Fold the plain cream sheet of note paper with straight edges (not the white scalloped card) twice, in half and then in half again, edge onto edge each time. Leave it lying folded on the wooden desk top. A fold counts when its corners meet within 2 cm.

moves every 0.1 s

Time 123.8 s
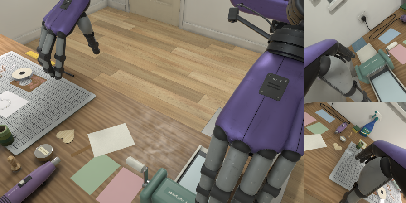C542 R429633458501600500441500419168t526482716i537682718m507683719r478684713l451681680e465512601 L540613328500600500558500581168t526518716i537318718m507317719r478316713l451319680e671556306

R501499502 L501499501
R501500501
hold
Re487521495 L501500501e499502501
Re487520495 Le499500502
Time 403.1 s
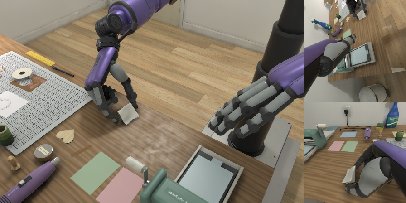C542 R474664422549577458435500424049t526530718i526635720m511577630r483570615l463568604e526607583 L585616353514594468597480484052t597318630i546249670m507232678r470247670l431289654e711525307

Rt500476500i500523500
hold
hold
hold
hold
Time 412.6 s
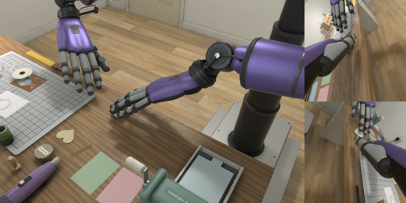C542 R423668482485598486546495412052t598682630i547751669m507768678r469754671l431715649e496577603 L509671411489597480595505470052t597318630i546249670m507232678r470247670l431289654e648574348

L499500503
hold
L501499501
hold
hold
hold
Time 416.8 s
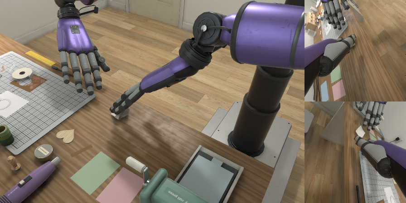C542 R423668482485598486546495412052t598682630i547751669m507768678r469754671l431715649e496577603 L512653397505594466589480458052t597318630i546249670m507232678r470247670l432289654e633544339

L493505507
L494508507500501501500
L496510505
L497510505e501516508
L498508503e505520508
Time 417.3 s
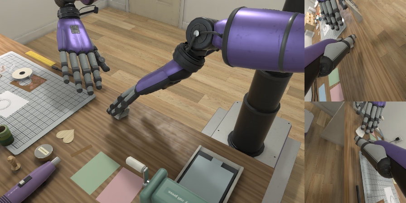C542 R423668482485598486546495412052t598682630i547751669m507768678r469754671l431715649e496577603 L509658400505594466588480458052t597318630i546249670m507232678r470247670l432289654e630548343

L500507502e506519506
L501506501
L503506501
L503506501
L504506502
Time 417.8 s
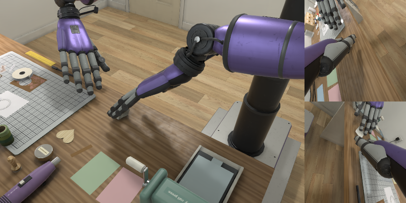C542 R423668482485598486546495412052t598682630i547751669m507768678r469754671l431715649e496577603 L509662400504594466588481458052t597318630i546249670m507232678r470247670l432289654e632554345

L504507501
L503506500
L504506500
L504505500
L504506501
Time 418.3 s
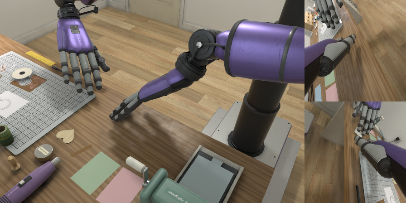C542 R423668482485598486546495412052t598682630i547751669m507768678r469754671l431715649e496577603 L511665400504594466588481458052t597318630i546249670m507232678r470247670l432289654e634556345

L503506501
L503507501
L503506501
L504506500
L504506500i501500500
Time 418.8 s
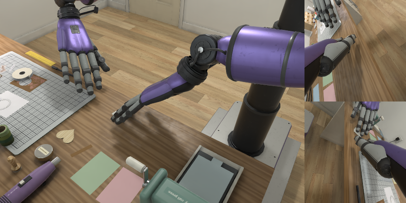C542 R423668482485598486546495412052t598682630i547751669m507768678r469754671l431715649e496577603 L512668400503594466589482458052t597318630i546248669m507231677r470247670l432289654e635558345

L503508499
L503508499m501501502
L503508500i502502502
L502507500m502502503
L502506500i502503503m502503503
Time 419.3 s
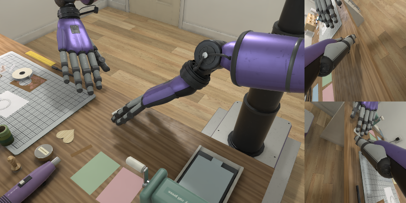C542 R423668482485598486546495412052t598682630i547751669m507768678r469754671l431715649e496577603 L512670400500595468589486457053t597318630i546248668m507230677r470247670l432289654e638561345

hold
Li502503503m502503503
Li503503503m502503504
R503499501 Li503503504m502504504
R509499501500502500500
R517500501500504500500 Lm501504504
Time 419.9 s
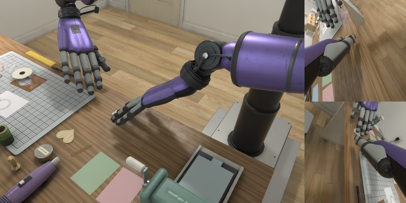C542 R424668482485598487545495411052t598682630i547751669m507768678r469754671l431715649e497577604 L511670400500595468589486457052t597318630i547248668m508231677r470247670l432289654e639561345

R523500500500505500500 Li502504504m501503504
R525499500500505500500
R525499499499505500500
R526501497499505500500 Lm501503504
R526503496499505500500
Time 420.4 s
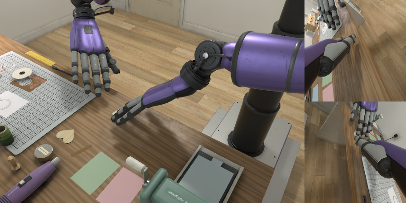C542 R436669481483598489535495406052t598682630i547751669m507768678r469754671l431715649e508578611 L511670400500595468589486457052t597318630i547249669m508231678r470247670l432289654e639561345

R525503496499505500500 Li503503504
R524503496499504499500
R522503496499503499500
R520504495499503499500 Lm501504504
R518506496
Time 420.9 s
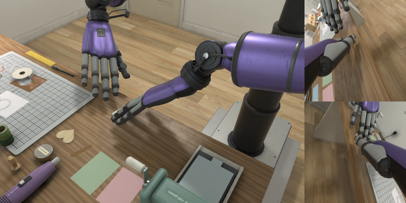C542 R448671479483598491526495404052t598682630i547751669m507768678r469754671l431715649e517581614 L512670400499595468589486457052t597318630i547249670m508232679r470247670l432289654e639561344

R516506495499501500500
R513506495 Lm501503503
R510506495
R508507495
R506511495
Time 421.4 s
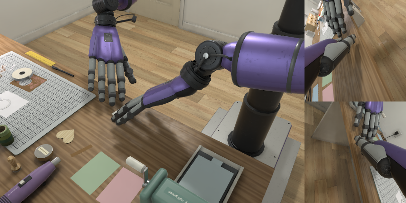C542 R454674476482598491525495403052t598682630i547751669m507768678r469754671l431715649e520584613 L512670400499595468589486457051t597318630i547249670m508232679r470247670l432289654e639561345

R504513496
R502510498
R502508500
R501506501
R501506501 Lm501502503
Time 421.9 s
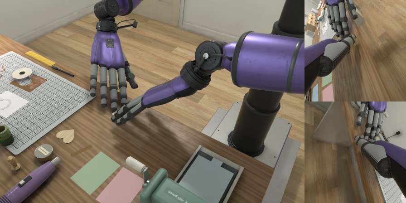C542 R455680474483598489525494403052t598682630i546751669m507769678r469754671l431715649e521586612 L512670400499595469589486457051t597318630i547249670m508232679r470247670l432289654e639561345

R501506501
R502506501
R502506501m501499501 Li502503503
R502506501
hold
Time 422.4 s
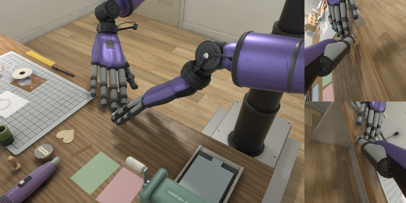C542 R456681474483598487525491404053t598682630i546752668m507769677r469754671l431715649e523586612 L512670400499595468589486457052t597318630i547249669m508232679r470247670l432289654e639561344

Ri501499502m501499502 Lm501502502
Ri501498502m502498502
Rm502498503
R502503501505500501500i501498503
hold
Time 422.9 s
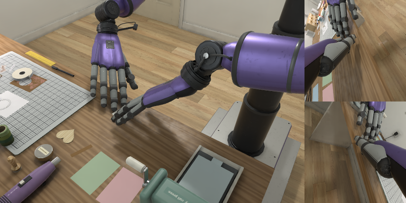C542 R456681474483598486525491404053t598682630i547752669m508769678r469754671l431715649e523586612 L512670400499595468589486457052t597318630i547249669m508232678r470247670l432289654e639561345

hold
Ri501500500m501498502
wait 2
Ri501500499m501497503 L502504501
L501504502i502503504m500502502
Ri501498501 L501504503
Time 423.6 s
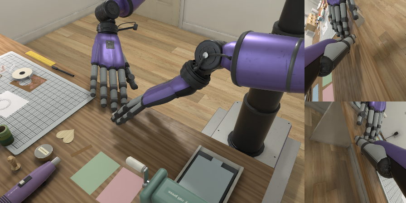C542 R456682474483598487525491404053t598682630i547753667m508769677r469754671l431715649e523586612 L511670400500595468589486458051t597318630i547250671m507233679r470247670l432289654e639561345

Ri501496504m501497504 L501505503
L500505503i503502502m501501501
Ri501496505m501496504 Lm502500500
Ri500496505 L500505503i503501500
Lm502499499
L500505503i504500500
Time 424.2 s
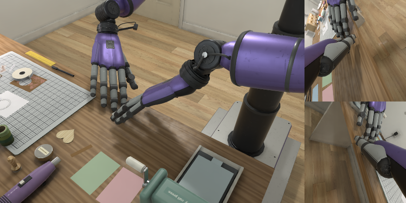C542 R456681474483598486525491404051t598682630i547751669m508768679r469754671l431715649e523586612 L511670401500595469590486458050t597318630i546251671m507233680r470247670l432289654e638561345

Rm501497504 Li504500500m502499499
Li504499500m502499499
hold
Rm501498503 Li504500500
Rm501498502
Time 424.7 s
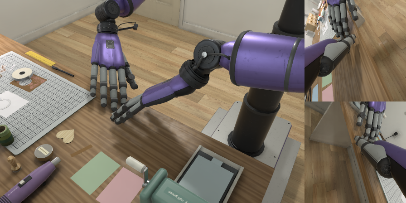C542 R456681474483598486525490404051t598682630i547750670m508768679r469754671l431715649e523586612 L511670401500595469590486458052t597318630i546249670m507232678r470247670l432289654e638561346

Ri501498503
Rm501498502
Li504500500
Rm501499502
Ri500498502 L501504503m501500500
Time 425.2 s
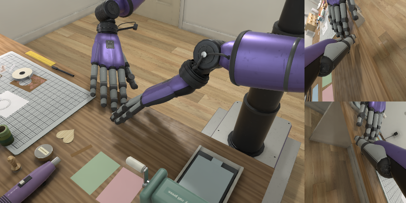C542 R456681474484598486525490404052t598682630i547751670m508768679r469754671l431715649e523586612 L511670401500595468590486458052t597318630i547249669m508231678r470247670l432289654e638561346

L500504503e486501513
Rm501499501 L500504503e488506515
Rm501499500 L501504503i503501501e489506515
L501505504
Rm501499501 L500505504
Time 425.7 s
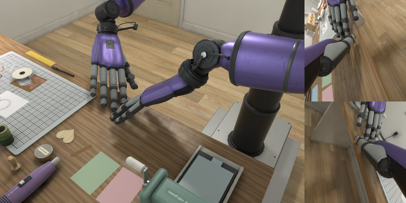C542 R456681474483598486525491404052t598682630i547751669m507768678r469754671l431715649e523586612 L510670402500595469590486458052t597318630i547249670m507231678r470247670l432289654e639565348

hold
Rm502499502 L500504503m502500501
hold
Ri501498502
hold
Rm502499501
Li504499499
Lm501501500
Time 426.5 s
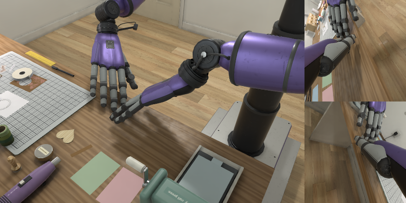C542 R456681474483598486524490403052t598682630i547751669m508768679r469754671l431715649e523586612 L510670402500595468590486458052t597318630i547250670m508231679r470247670l432289654e639565348

hold
Ri501497503
Li504499499
hold
L500505504e484500513
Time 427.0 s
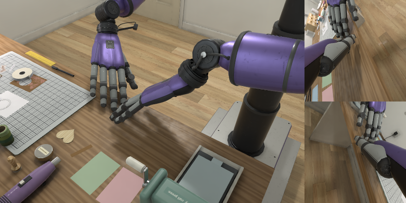C542 R456681474483598486524490403052t598682630i547751669m508768679r469754671l431715649e523586612 L510670402500595469590486458052t597318630i547249670m508232678r470247670l432289654e639565348

Lm500501501e486505515
R502504501 L500505504e487507516
L500505504i504499498e486505517
Ri500498503 L500505504m501500500
L500505504
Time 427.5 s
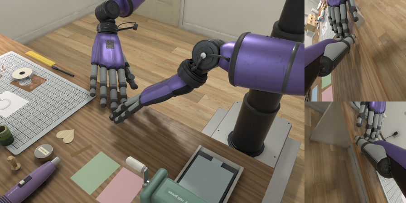C542 R456681474483598486524490403052t598682630i547751670m508768679r469754671l431715649e523586612 L510671402500595469590486458052t597318630i547248668m507231677r470247670l432289654e641570350

Rm501499501 L500504504m501500501e483499513
L500504503e486503514
L500504503i503501501
Lm501502502
hold
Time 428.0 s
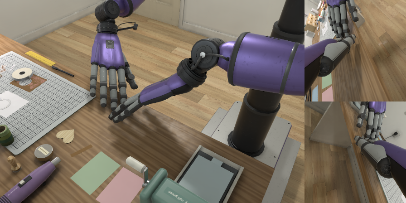C542 R456681474484598486524490404052t598682630i547751670m508768678r469754671l431715649e523586612 L509670403500595468590486458052t597318630i547249669m507231678r470247670l432289654e642572352

Ri501498502
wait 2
Rm501499501 L501501501i503500501
L501498501m502502502
Rm501499501 L501496501
L501494500i502501501
